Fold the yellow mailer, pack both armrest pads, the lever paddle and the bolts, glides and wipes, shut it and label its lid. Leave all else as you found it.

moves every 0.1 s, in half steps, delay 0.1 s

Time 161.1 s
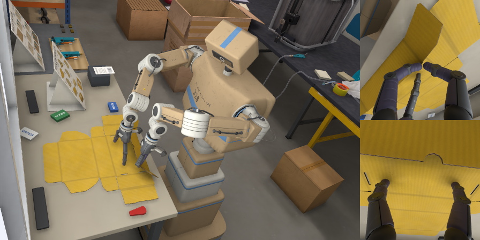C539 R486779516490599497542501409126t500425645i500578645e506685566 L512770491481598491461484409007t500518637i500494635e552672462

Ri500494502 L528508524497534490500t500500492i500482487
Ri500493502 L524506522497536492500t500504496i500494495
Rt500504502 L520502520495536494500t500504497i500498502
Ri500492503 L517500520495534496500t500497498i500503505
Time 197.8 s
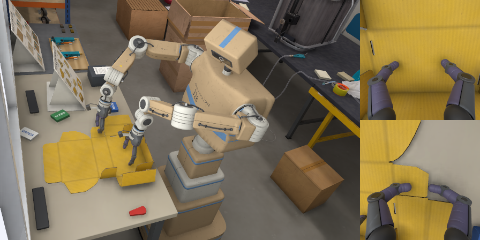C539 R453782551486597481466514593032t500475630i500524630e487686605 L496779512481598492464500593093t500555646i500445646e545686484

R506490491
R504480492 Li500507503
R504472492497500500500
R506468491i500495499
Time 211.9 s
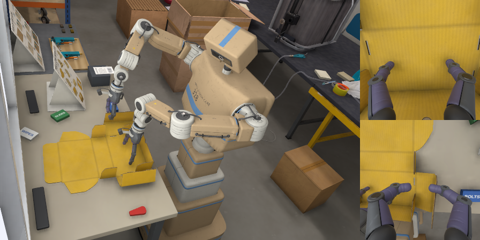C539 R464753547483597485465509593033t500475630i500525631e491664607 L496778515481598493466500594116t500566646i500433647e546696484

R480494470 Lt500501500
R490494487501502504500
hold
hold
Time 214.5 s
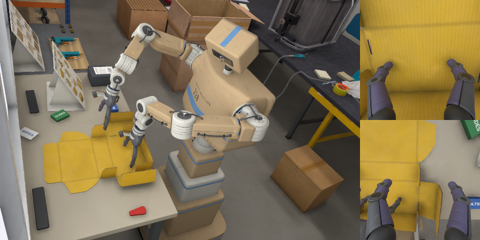C539 R460753541479597486466506594126t500429647i500572647e492665597 L497779513481598493466500594121t500568646i500431646e546695482

R502498499t500505500i500494500
R494502495501500502500t500512500i500488500 Lt500499501
R487508490504498505500i500488500
R484510489504500505500t500509499i500489499 Li500508503
R484510489502500506500t500507500i500489500
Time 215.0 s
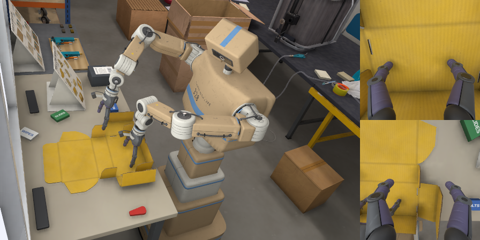C539 R458754540478597488465504594110t500436647i500563647e492666595 L497779513481598493466500594121t500568646i500431646e546695482

R484516489502500506500t500506500i500489500
R486526488504500505500t500506500i500488500
R490548493t500506500i500488500 Li500508503
R495564496t500507500i500488500 Lt500498501i500509503
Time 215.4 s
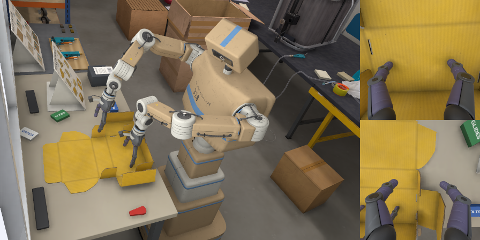C539 R455757538475596489465501594092t500443647i500552647e493670590 L497779512481598493466500594121t500569646i500431646e546695482

R499544498t500508500i500488500
R502512499t500508500i500488500
Rt500508500i500488500
Rt500501500i500495500
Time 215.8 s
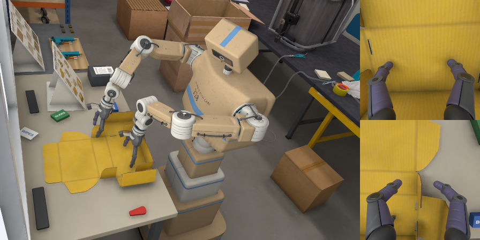C539 R453768537474596490465500594066t500453646i500536647e493676588 L497779512481598493466500594121t500569646i500432647e546695482

Rt500501500i500495500 Li500510503
Rt500504500i500495500
Rt500504500i500495500 Lt500497501
Rt500505500i500495500
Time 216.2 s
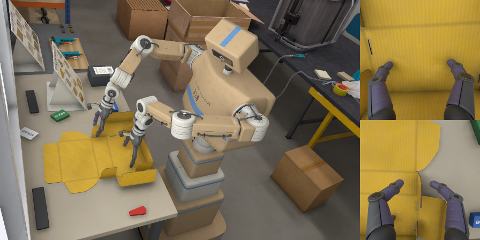C539 R453767537474596490465500594055t500457647i500529647e493676588 L497779512481598493466500594120t500569646i500432647e546695482

Rt500505500i500495500
Rt500505500i500495500 Li500511503
Rt500505500i500495500 Lt500497501
Rt500506500i500495500
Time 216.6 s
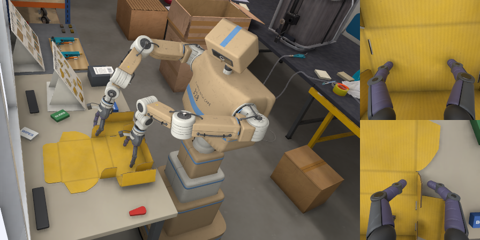C539 R453767537474596490465500594043t500463647i500523647e493676588 L497779512481598493466500594121t500569646i500432647e546695483

Rt500506500i500495500 Lt500496501
Rt500506500i500495500
Rt500506500i500495500
Rt500506500i500495500 Li500512503
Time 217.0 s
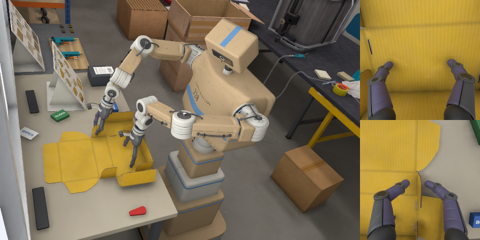C539 R453767537474596490465500594032t500469647i500518647e493676588 L497779512481598493466500594121t500569646i500432646e546695483

Rt500506500i500495500
Rt500506500i500495500
Rt500506500i500495500 Lt500495502
Rt500506500i500494500 Li500513503
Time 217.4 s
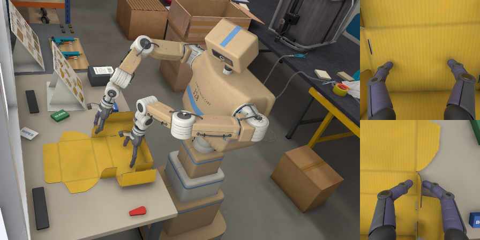C539 R453767537474596490465500594019t500476647i500512647e493676588 L497779512481598493466500594121t500569645i500432646e546695483

Rt500506500i500494500
Rt500506500
Rt500506499
Rt500506499 Lt500494502i500513504
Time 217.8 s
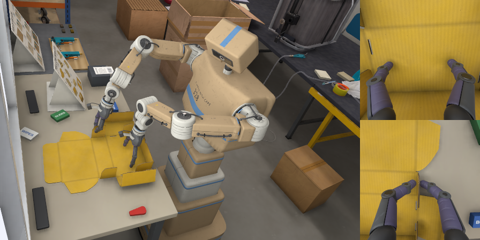C539 R453767537474596490465500594004t500485647i500506647e493676588 L497779512481598493466500594121t500569646i500432646e546695482

Rt500506500
R504496502500500503500t500505498i500491496 Li500514504
R516488505498500507500t500515492i500474484 Lt500494502
R530480510496500511500t500525484i500461470
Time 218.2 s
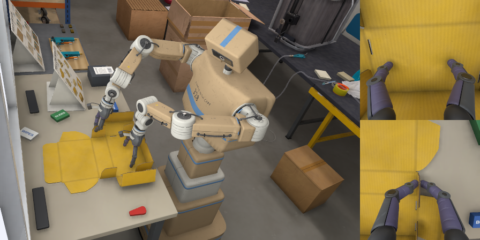C539 R453767538473596490465500594000t500489647i500506647e493676588 L497779512481598493466500594121t500569646i500431646e546695482

R539478516495500514500t500528482i500460467 Lt500493502
R543482518495500514500i500460469e498474524 Li500515504
R545488516495500514500t500527483
R548492517495500514500 Li500516505
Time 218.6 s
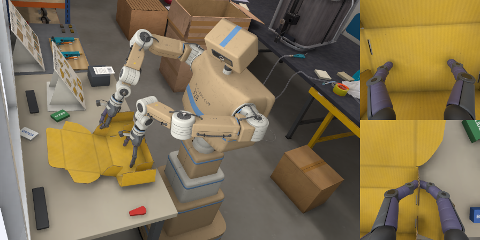C539 R460764540463592486465500594000t500491645i500503646e491671595 L497779513481598493466500594121t500569646i500431646e546695482

R550500520497500512500i500460468
R549506518497500512500
R545514516497500510500
R541518514497500510500 Li500517504
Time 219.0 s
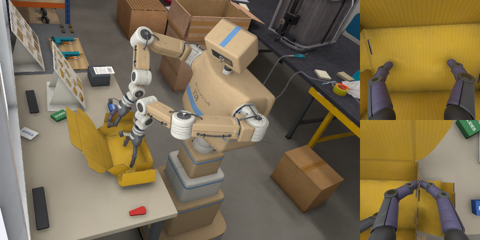C539 R468763543454587483466500594000t500491645i500503646e491669596 L497779513481598493466500594121t500568646i500431646e546695482

R535522514499500508500
R528522511499500506500
R520518507500500503500 Lt500492503i500517504
R512512506501500502500
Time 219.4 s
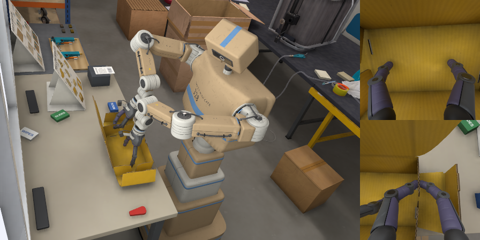C539 R475766545446582480465501594000t500491645i500503646e492672592 L497779513481598493466500594121t500569646i500431647e546695483

R508508504 Li500518504
R507508502502500499500
hold
hold
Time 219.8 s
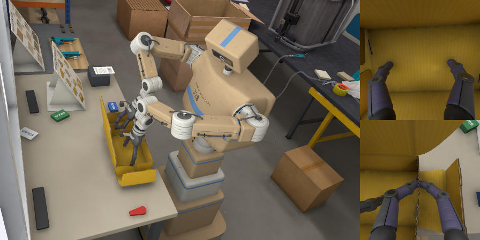C539 R477767546444580479465500594000t500491645i500503646e492673590 L497779512481598493466500594120t500569646i500432647e546695483

hold
L505482496t500491502i500518504
L505436494501498502500t500491501i500514502e500444480
L508402484503498510500t500498498i500500498e504408455
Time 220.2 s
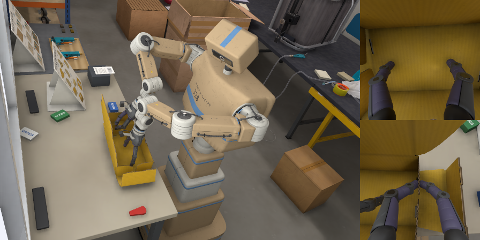C539 R477768546444580479465500594000t500491645i500503646e492673590 L498779512482598493466500594116t500567647i500435647e546694482

L517390472503500518500t500496498i500499497e516398438
L522394469504500519500t500495499i500497498e528398437
L523404470504498519500t500497500i500501499e534410445
L514442482t500501500e523448470
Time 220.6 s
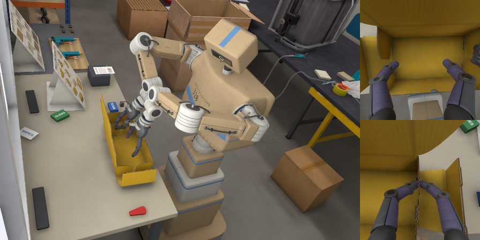C539 R477767546444580479465500594000t500491645i500503646e492673590 L499756507470595495465494594096t500557646i500445647e549673470

L506478495501500502500t500493500i500512500
Rt500526484 Lt500498500i500501500
Lt500490500i500513500
Lt500502500i500495500
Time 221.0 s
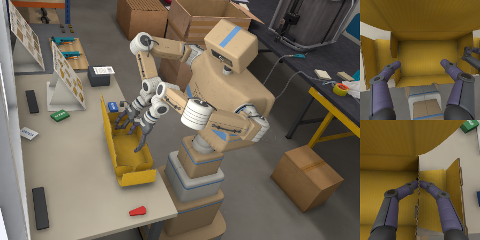C539 R477767546444580479465500594000t500491645i500503646e492673590 L501749505466594496465491593086t500553646i500451647e552666466

hold
hold
L504498499
hold
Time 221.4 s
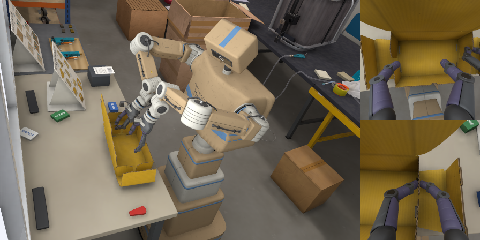C539 R477767546444580479465500594000t500491645i500503646e493673590 L501749505466594496465491593089t500554646i500448647e552666466

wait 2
Lt500501500i500499500
Lt500506501i500494501
Lt500510501i500487500
Lt500514501i500483500
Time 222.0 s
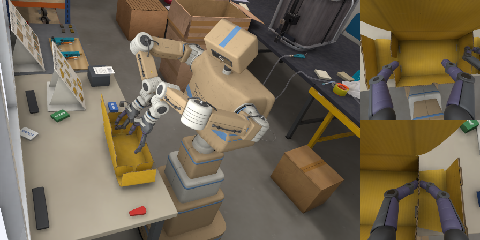C539 R477767546444580479465500594000t500491645i500503646e493673590 L501749505466594496465491593099t500558647i500442648e552666466

Lt500513499i500486499
Lt500510499
Lt500505499
hold
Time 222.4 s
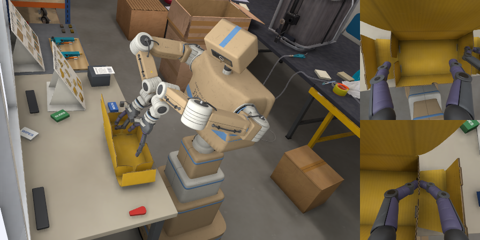C539 R477767546444580479465500594000t500491645i500503646e493673590 L501749505466594496465491593126t500574646i500426647e552666466

hold
L511492454510498513500t500496501i500505502
Rt500525485 L522486409518496524500t500487504i500519505
L531484392523496528500t500496500i500504500
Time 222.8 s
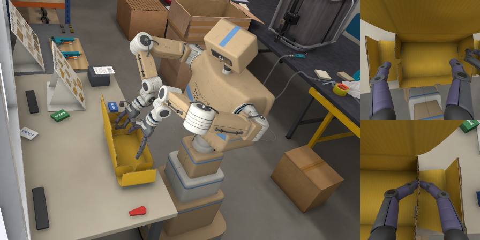C539 R477768546444580479465501594000t500491645i500503646e493673590 L502748498460592500465485592126t500573647i500428648e554666459

L532484396523496528500t500493498i500506498
L525490406522496526500t500499500i500502500
R502504503 L516498421522494526500t500485503i500523503
L506518438523492528500t500499499i500501499
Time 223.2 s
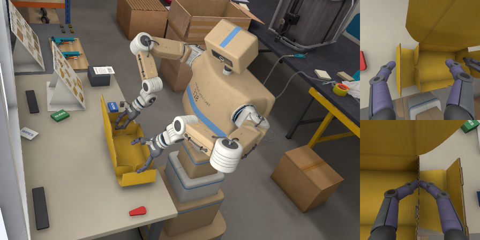C539 R477768546444580479465500594000t500491645i500503646e492673590 L507745476442580514468462587110t500565648i500438649e577673429

L499540458525492526500t500500497i500496497
L491556472525490526500t500504497i500491496
L486566481523490528500t500498499i500498498e548582491
L487574492520490523500t500492501i500511501
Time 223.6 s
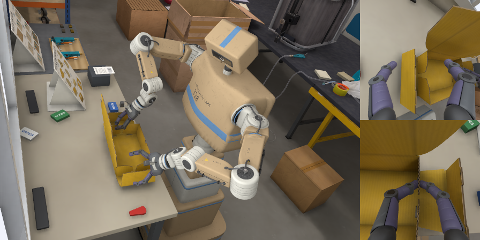C539 R477767546444580479465500594000t500491645i500503646e492673590 L506753468429567522471443577106t500562646i500440647e597690418

L488568501515492516500t500498500i500502500
L493552508511496512500
L496528508506498508500i500496499
L499512506
